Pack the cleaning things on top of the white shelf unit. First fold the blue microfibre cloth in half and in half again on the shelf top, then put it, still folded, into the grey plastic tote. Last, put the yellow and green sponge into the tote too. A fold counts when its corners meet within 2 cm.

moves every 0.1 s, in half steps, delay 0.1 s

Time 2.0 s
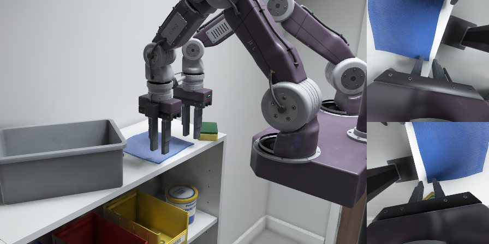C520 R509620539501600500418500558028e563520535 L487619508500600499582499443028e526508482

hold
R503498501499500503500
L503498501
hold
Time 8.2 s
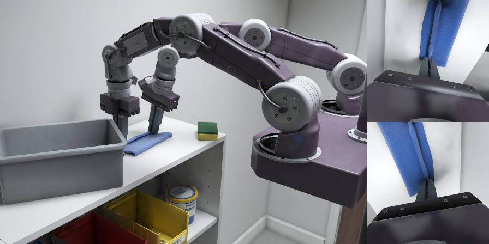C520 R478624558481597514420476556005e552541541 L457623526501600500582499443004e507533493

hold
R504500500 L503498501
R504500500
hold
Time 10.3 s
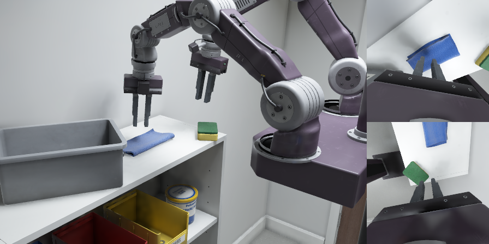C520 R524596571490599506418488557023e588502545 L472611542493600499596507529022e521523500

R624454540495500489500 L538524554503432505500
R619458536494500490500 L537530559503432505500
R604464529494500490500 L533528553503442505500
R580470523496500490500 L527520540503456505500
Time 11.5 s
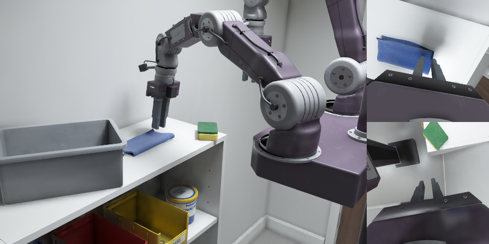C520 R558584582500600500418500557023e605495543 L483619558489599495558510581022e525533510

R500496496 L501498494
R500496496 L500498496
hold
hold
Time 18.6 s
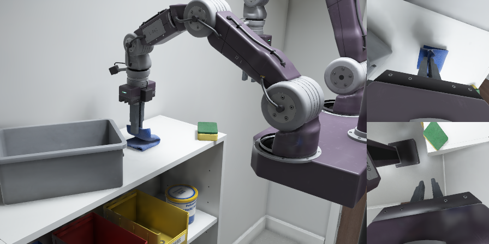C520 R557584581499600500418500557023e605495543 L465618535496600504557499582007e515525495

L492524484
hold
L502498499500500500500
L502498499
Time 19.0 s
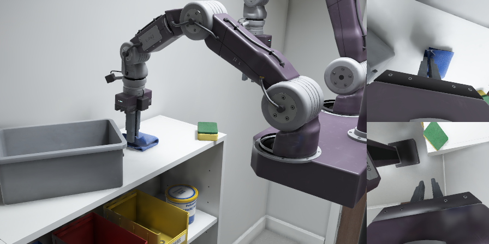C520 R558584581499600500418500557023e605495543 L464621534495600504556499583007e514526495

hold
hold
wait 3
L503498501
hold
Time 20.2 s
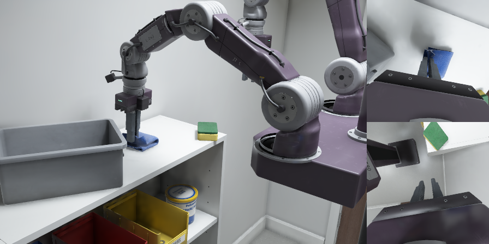C520 R557584581500600500418500557023e605495543 L465620535495600504556499583007e514526496

L503508508
L502510503
hold
hold
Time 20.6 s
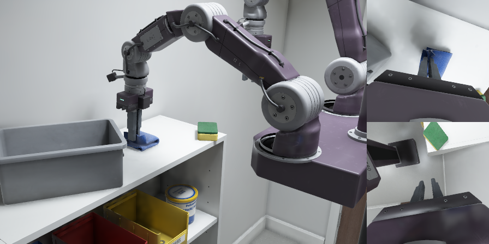C520 R557584581499600500418500557023e605495543 L465621536495600504556499583007e514528496

hold
L502498499500500500517
hold
hold
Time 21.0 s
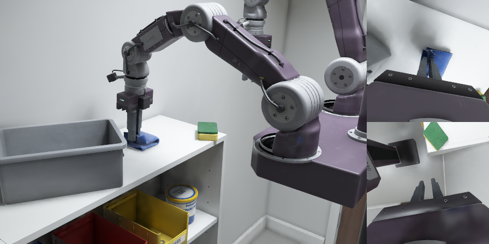C520 R558584581499600500418500557023e605495543 L465621536495600504556499583024e514528497

hold
L502494499
L504472502505502497500
L509454506512502493500
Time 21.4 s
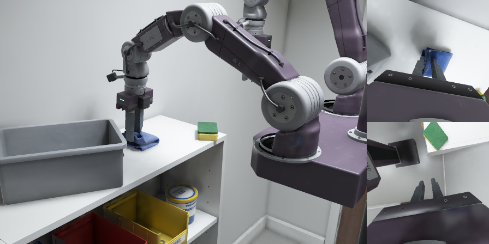C520 R557584581500600500418500557023e605495543 L465619537496600505557498582024e514527496

L512460511520504487500
L513478513523506483500
L511490510516504488500
hold
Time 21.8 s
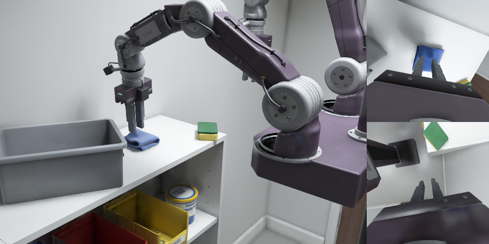C520 R558584581499600500418500557023e605495543 L467614539505598518558482579024e513525492

hold
hold
hold
L491508489504500500524
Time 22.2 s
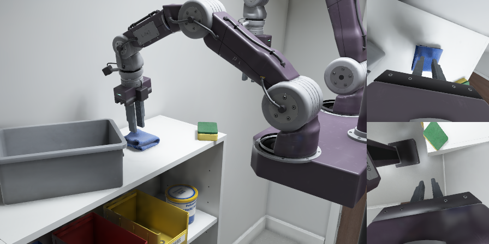C520 R558584581499600500418500557023e605495543 L467614540506598519558482579024e513525492

L480516479505500497500
L479526478505500497500
L482530483503500498500
L492530491
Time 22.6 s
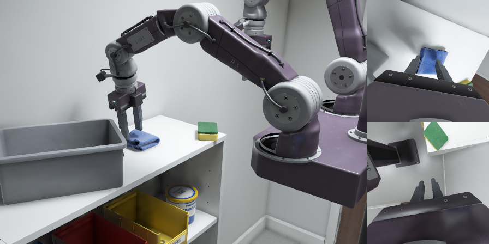C520 R557584581499600500418500557023e605495543 L463619536508597522558478578048e509528490

L497526499
L503524501501500502500
L502522499
L501514497
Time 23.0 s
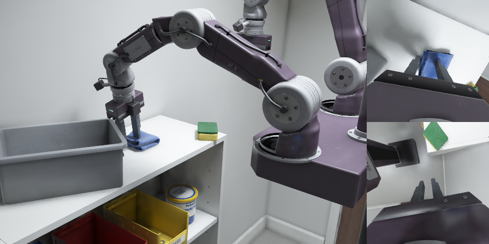C520 R558584581499600500418500557023e605495543 L463624536508597522558477578048e507531490

hold
hold
hold
L502504499500500500494
hold
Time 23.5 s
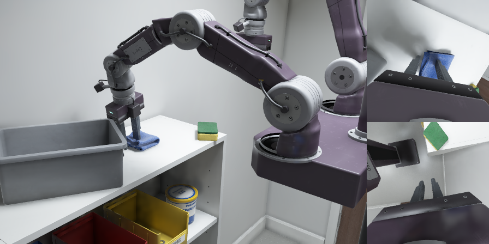C520 R558584581499600500418500557023e605495543 L463625536507597522558477578048e507531491

L502502499500500500494
hold
L502502499500500500494
L503504498
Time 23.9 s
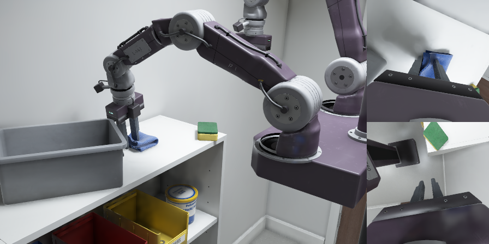C520 R557584581500600500418500557023e605495543 L463625536508597523558477578030e507531491

L502504496500500500494
hold
L501504497500500500494
hold
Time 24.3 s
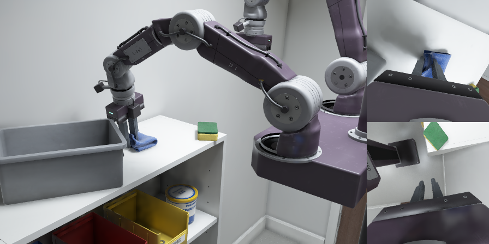C520 R558584581499600500418500557023e605495543 L463625536508597523558477578020e507531490

L501506497497500499494
hold
L501506497498500501494
hold
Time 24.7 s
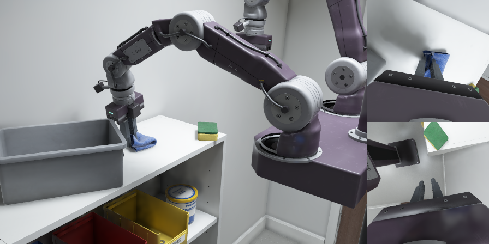C520 R558584581499600500418500557023e605495543 L463625536508597523558477578014e507532491

L501504497498500501495
hold
hold
hold
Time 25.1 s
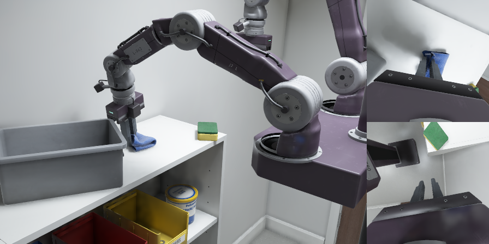C520 R558584581499600500418500557023e605496543 L463625536508597523558477578012e507531491

L501470494500500500496
L499438491500502500500
L497408488501506502500
L496388486500510504500
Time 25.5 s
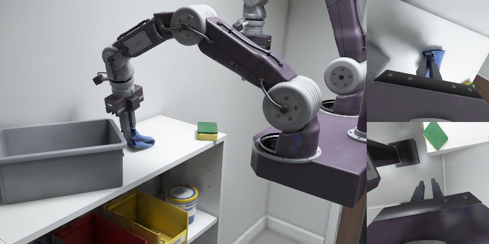C520 R557584582500600500418500557023e605496543 L462614535508597523559477577011e509526488

L498374485503514508497
L502370485503518508497
L500372481504520510497
L493378474502520511497
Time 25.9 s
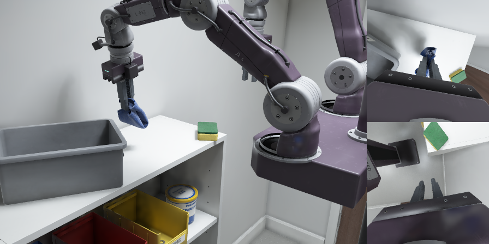C520 R558584581499600500418500557023e605495543 L461588532504597525569480569010e514517484

L478400446499524513497
L463426415495530515497
L448458391492530514497
L441484379489530516497
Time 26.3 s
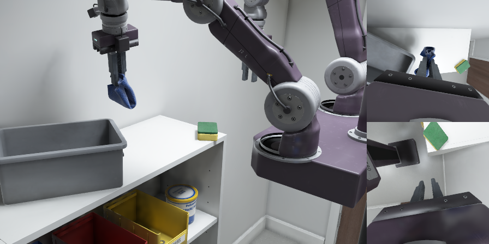C520 R558584581499600500418500557023e605495543 L454572517499598522582489556010e513515477

L438500376488528515497
L442504381488528515497
L452504398490524514497
L463502419491520513500
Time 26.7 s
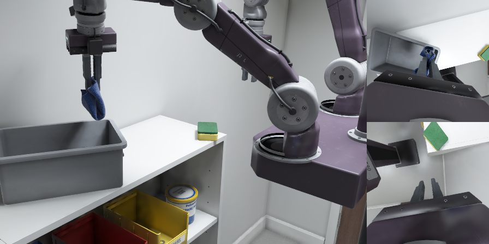C520 R557584581499600500418500557023e605495543 L442572493493598516592500539010e509518469

L482500452494512509497
hold
L502498499
hold
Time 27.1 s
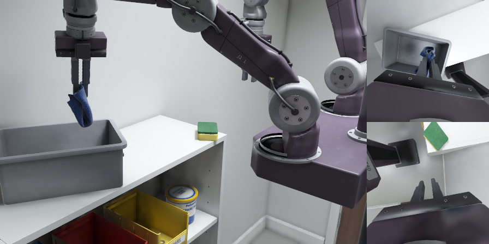C520 R557584581500600500418500557023e605495543 L439573487490598514594505534010e508518467

hold
hold
hold
hold
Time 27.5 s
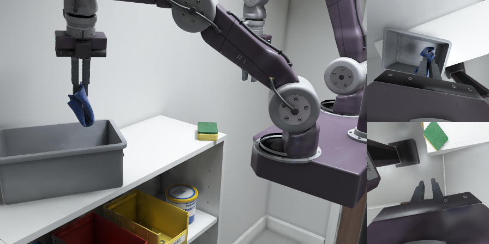C520 R557584581500600500418500557023e605495543 L439573487490598514594505535010e508518467

hold
hold
hold
L504524500498500497500
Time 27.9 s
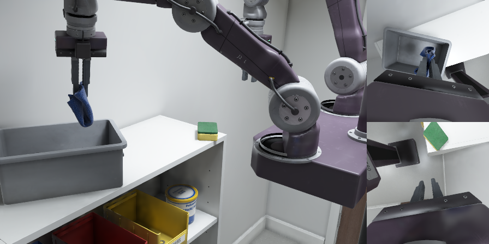C520 R557584581500600500418500557023e605495543 L439573487490598514594505535010e508518467

L506552499497500492500
L504578500497502488500
L506590501497502488500
L506596501496500486500
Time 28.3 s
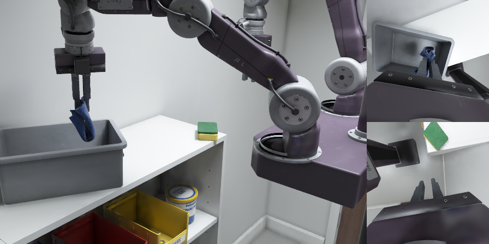C520 R557584581500600500418500557023e605496543 L439588487498599512594498534010e504523468

L506592501497500488500
L494584494499500494500
L481576488498500501500
L468564482501500509500
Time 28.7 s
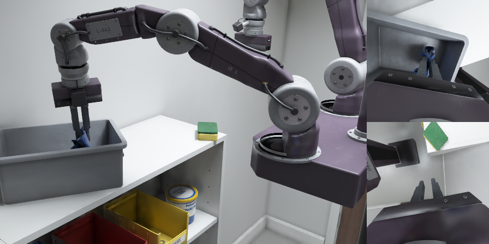C520 R557584581499600500418500557023e605495543 L438606486503599510594494534010e499532468

L459556481502500515500
L455548481502500518500
L453540482502500518500
L457530484502500518500
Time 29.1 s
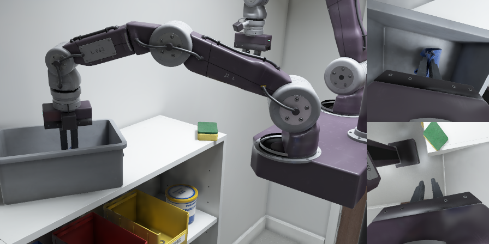C520 R557584581499600500418500557023e605495543 L428617482493599512594502534010e496537466

L465522486502500518500
L480510491
hold
hold
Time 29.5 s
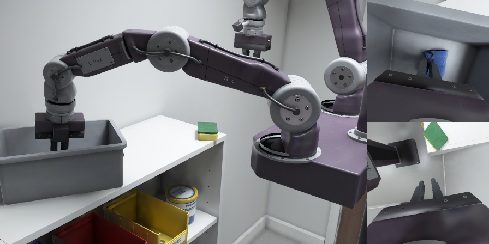C520 R557584581500600500418500557023e605495543 L424621480486598512593509534010e495538465

L501498502499500503497
hold
L502498499500500500500
hold
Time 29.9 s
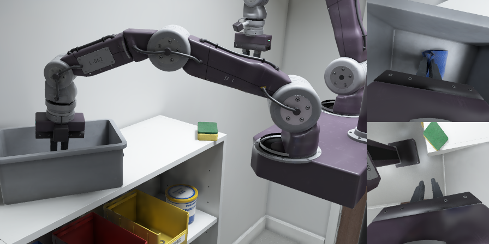C520 R557584581500600500418500557023e605495543 L423621481486598512593509534010e495538465

hold
L503498501
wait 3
L503498501500500500518
hold
hold
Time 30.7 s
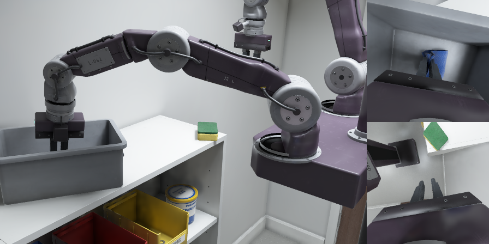C520 R557584581500600500418500557023e605495543 L423621481486598512593509535012e495539465

hold
L502486499
L500466496
L502442496498498501500
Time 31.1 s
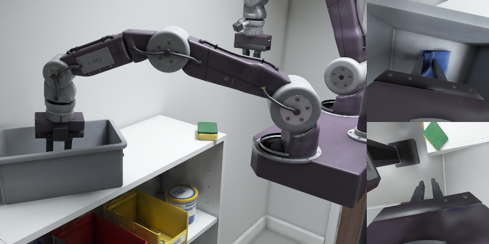C520 R557584581500600500418500557023e605495543 L423619480486598512593509534028e495538465

L510424501495498503500
L519410507492498503500
L528402511490498504500
L530406510489498502500
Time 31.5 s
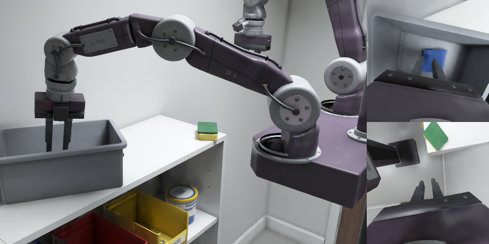C520 R557584581500600500418500557023e605495543 L425603481484598509593512535028e500528467

L529424508491496501500
L520450506
L510478501497500499500
L503494501
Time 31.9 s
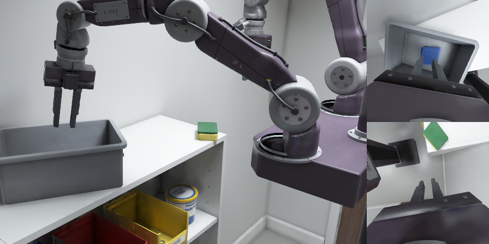C520 R558584581500600500418500557023e605495543 L429590482483598503592515537028e504523468

hold
hold
L504498500
hold
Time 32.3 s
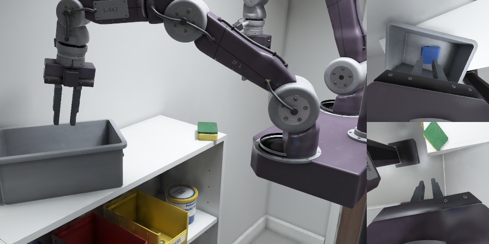C520 R557584581500600500418500557023e605495543 L429590482483599503592515536028e504523468

L518498510500500500540
L540498529499504498540
L566496553499508498540
L590494571498510497534
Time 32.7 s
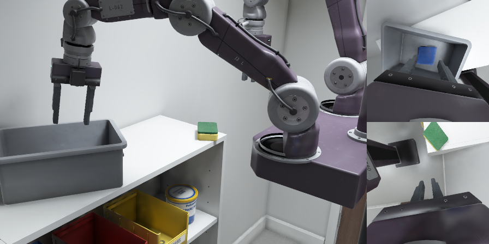C520 R557584581500600500418500557023e605495543 L436590488484599503593514534071e510517471

L603492582497512495500
L604490586499514494500
L604492586500514493500
L604498583499512491500
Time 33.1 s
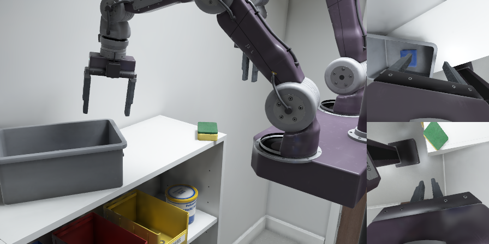C520 R558584581500600500418500557023e605495543 L457588506487599503596512525097e522508476

L606508582497512492500
L604518583497512492500
L605528585500514493500
L604538586500512493500
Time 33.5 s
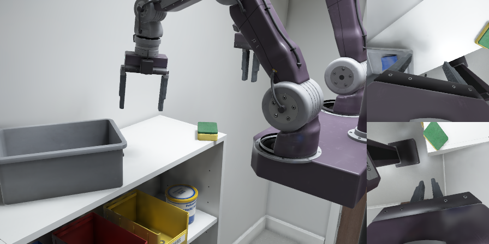C520 R557584581500600500418500557023e605496543 L478592523491600502598509516097e531505483

L601542585499512494500
L597544583499512494500
L596546581500512493500
L598548580500512493500
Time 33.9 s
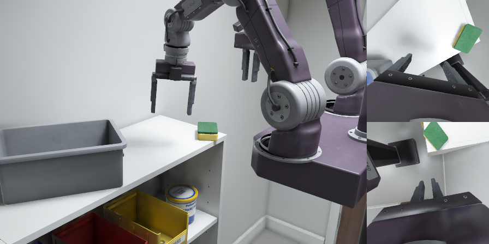C520 R558584582500600500418500557023e605495543 L498602540495600500600505508097e536507493

L599550579500512493500
L600552577500512493500
L586546566501510494500
L567532550501508494500
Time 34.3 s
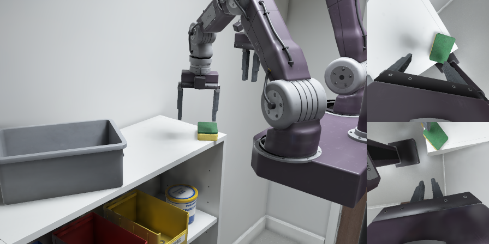C520 R558584582500600500418500557023e605495543 L517612556498600499600502499097e541514504

L541518531502506496500
L517506513
hold
L501498497
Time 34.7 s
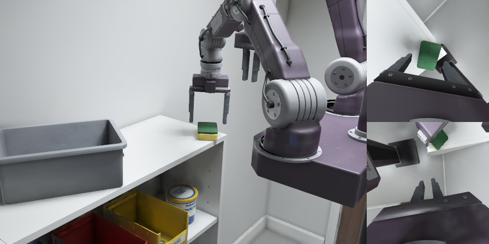C520 R558584582499600500418500557023e605495543 L523614560500600500600500497097e543516507

hold
hold
hold
L503520501
L504540502
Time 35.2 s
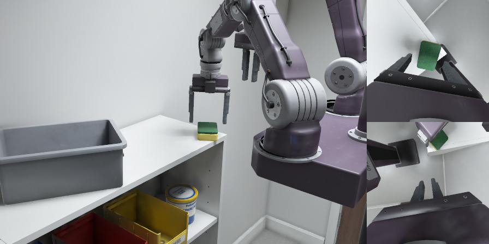C520 R558584582499600500418500557023e605495543 L523616560500600500600500497097e543517508

L504550502499500498500
L504544502
L501526502
hold
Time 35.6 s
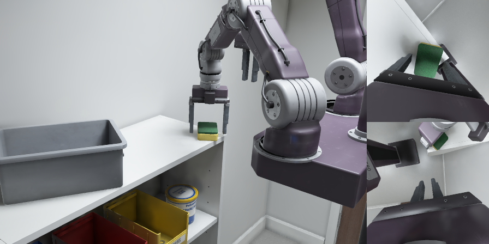C520 R557584582499600500418500557023e605495543 L523625561501600499600499497097e542521511

hold
hold
hold
L501500497
